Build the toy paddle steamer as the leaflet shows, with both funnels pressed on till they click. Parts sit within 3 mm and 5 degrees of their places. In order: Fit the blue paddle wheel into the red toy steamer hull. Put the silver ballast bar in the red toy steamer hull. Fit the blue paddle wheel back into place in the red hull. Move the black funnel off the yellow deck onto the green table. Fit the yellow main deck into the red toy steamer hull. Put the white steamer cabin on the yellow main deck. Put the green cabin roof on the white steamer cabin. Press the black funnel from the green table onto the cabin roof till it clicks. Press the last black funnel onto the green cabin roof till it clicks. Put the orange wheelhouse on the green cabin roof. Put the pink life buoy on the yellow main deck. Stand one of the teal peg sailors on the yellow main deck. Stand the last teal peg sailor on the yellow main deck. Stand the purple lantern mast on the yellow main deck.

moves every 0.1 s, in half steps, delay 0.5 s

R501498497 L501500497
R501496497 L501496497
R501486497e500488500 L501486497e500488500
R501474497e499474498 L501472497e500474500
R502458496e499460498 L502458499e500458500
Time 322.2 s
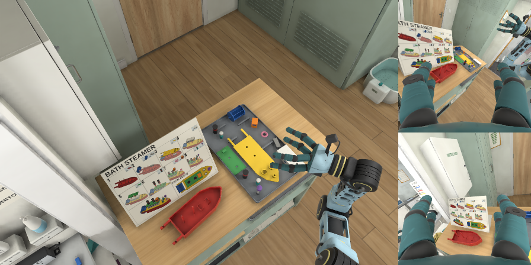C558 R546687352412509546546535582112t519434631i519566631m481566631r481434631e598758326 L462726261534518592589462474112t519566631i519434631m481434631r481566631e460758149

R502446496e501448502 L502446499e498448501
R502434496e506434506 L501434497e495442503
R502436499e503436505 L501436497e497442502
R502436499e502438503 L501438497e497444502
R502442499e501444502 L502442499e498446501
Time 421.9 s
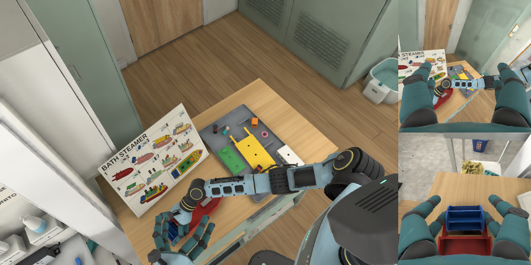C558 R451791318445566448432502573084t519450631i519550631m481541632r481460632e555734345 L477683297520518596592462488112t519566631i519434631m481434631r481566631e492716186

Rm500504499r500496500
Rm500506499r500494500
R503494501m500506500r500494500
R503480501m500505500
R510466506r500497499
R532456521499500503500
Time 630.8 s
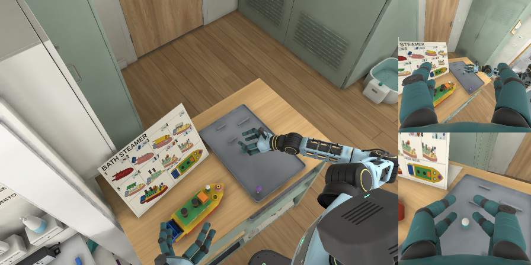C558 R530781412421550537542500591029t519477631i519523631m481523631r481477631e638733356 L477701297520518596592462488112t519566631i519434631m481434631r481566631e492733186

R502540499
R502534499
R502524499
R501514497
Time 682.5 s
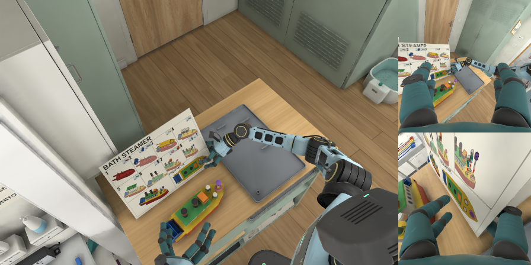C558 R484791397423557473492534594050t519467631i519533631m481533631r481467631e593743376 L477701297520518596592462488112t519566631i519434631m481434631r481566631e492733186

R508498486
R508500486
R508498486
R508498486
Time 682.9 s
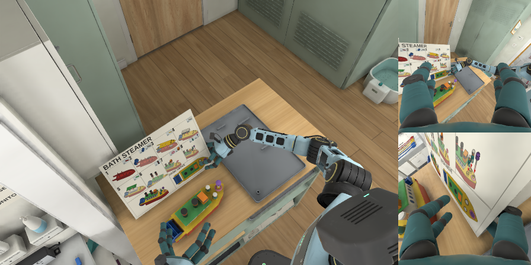C558 R485791395422557473492534594050t519467631i519533631m481533631r481467631e595743376 L477701297520518596592462488112t519566631i519434631m481434631r481566631e492733186

R508498486
R507498484
R507498484
R507498484
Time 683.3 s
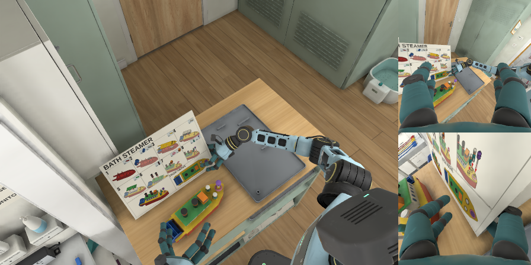C558 R486791393423557473492534594050t519467631i519533631m481533631r481467631e597743376 L477701297520518596592462488112t519566631i519434631m481434631r481566631e492733186

R508498486
R508498486
R508498486
R508498486
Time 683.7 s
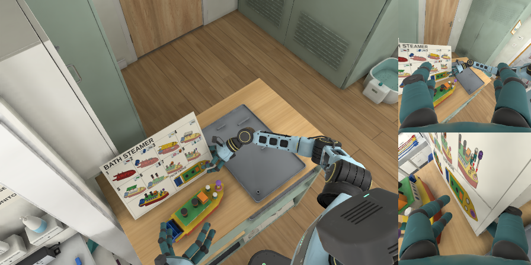C558 R488791391422557473492534594050t519467631i519533631m481533631r481467631e599742376 L477701297520518596592462488112t519566631i519434631m481434631r481566631e492733186

R510500485
R508498486
R507498487
hold
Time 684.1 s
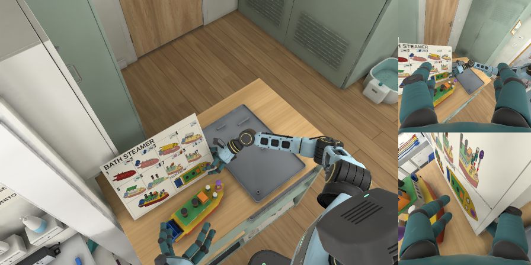C558 R489791388422557473492534594050t519467631i519533631m481533631r481467631e601742375 L477701297520518596592462488112t519566631i519434631m481434631r481566631e492733186

hold
hold
Rm500499501
hold
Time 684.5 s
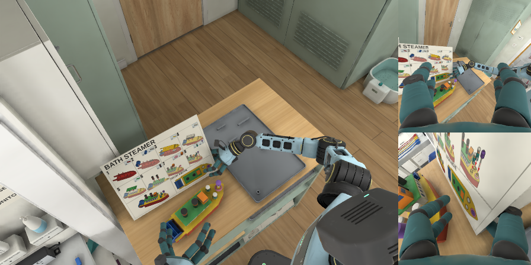C558 R490791386422557473492534594050t519467631i519533631m481533631r481467631e602742375 L477701297520518596592462488112t519566631i519434631m481434631r481566631e492733186

hold
R500498504m500499500
R500496512
R505492520
R514486529m500500499
R527480535
R538472543
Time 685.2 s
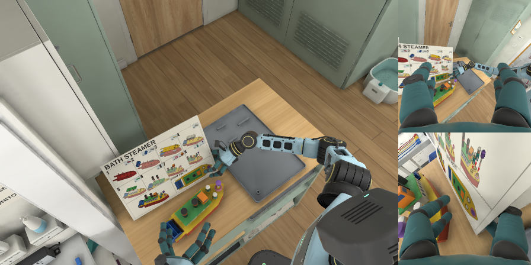C558 R490791386422557473492534594050t519467631i519533631m481533632r481467631e603742375 L477701297520518596592462488112t519566631i519434631m481434631r481566631e492733186

R548466549
R556460554
R563458554503498501500
R567458549505494502500
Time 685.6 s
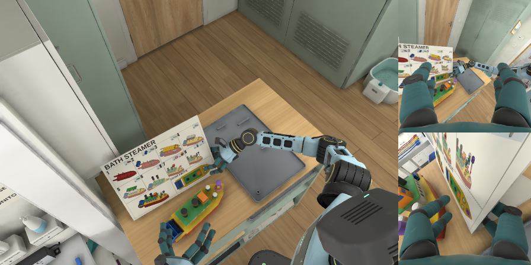C558 R491789389423557473492534594050t519467631i519533631m481532631r481467631e603741376 L477701297520518596592462488112t519566631i519434631m481434631r481566631e492733186

R571456531513488502500
R572456514519480505500
R571458492525474507500
R569462479527470510500
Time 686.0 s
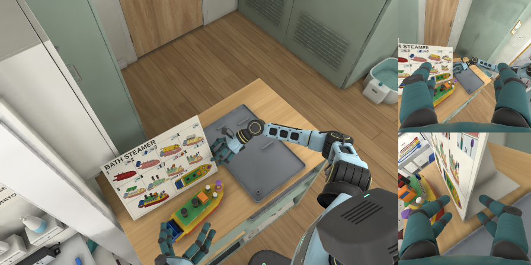C558 R499784398422557473492534594050t519467631i519533631m481533631r481467631e607738378 L477701297520518596592462488112t519566631i519434631m481434631r481566631e492733186

R562466472527470510500
R556472473524472510500
R548476475521474509500
R541480479517478509500
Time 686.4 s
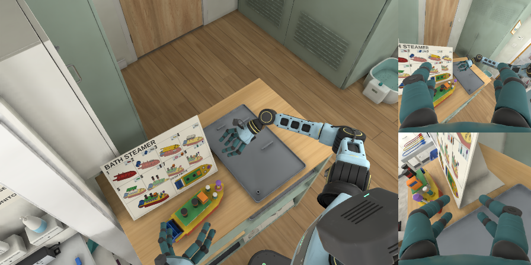C558 R511777403423558472485526595050t519467631i519533631m481533631r481467631e616732379 L477701297520518596592462488112t519566631i519434631m481434631r481566631e492733186

R533482481514482508500
R528486484511486507500e517496486
Re510496494
hold
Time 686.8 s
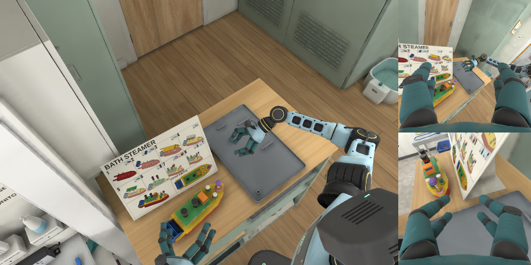C558 R521771400425558468468510594050t519467631i519533631m481533631r481467631e625729375 L477701297520518596592462488112t519566631i519434631m481434631r481566631e492733186

hold
R501498497500498500500
hold
hold
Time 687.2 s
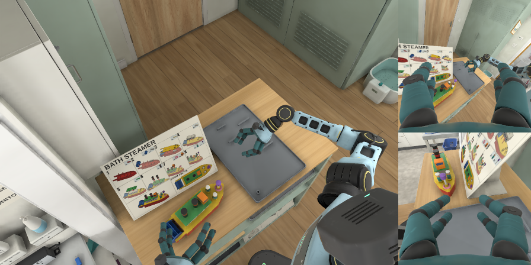C558 R527768397425557466459501591050t519467631i519533631m481533631r481467631e629729371 L477701297520518596592462488112t519566631i519434631m481434631r481566631e492733186

hold
hold
hold
hold
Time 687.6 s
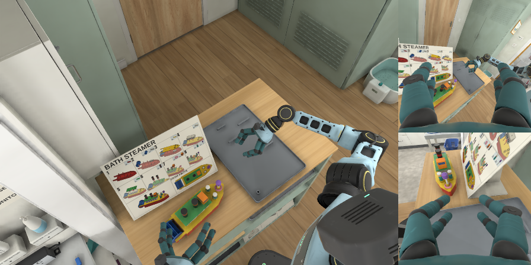C558 R527768397426557465457500591050t519467631i519533631m481533631r481467631e630729371 L477701297520518596592462488112t519566631i519434631m481434631r481566631e492733186

hold
hold
hold
hold
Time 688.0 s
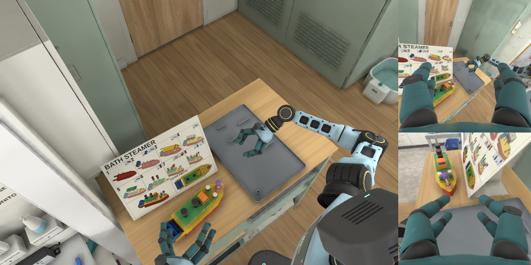C558 R527768397426557465457500590050t519467631i519533631m481533631r481467631e629729371 L477701297520518596592462488112t519566631i519434631m481434631r481566631e492733186

hold
hold
hold
hold
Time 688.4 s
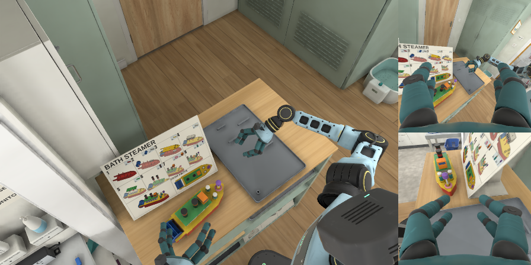C558 R527768397426557465457500590050t519467631i519533631m481533631r481467631e629729371 L477701297520518596592462488112t519566631i519434631m481434631r481566631e492733186

done
